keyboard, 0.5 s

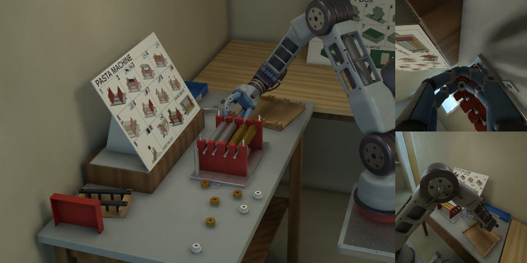R 52 903 1811, -64 32 -69, 56 82 -14, 0, tips 18 -5 145, 18 4 146, -18 16 146, -18 -14 146. Base. Camera 976, -2 46 89, 100 5 0

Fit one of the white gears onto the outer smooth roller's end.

> d2 r5 s10 k3 q1 j1
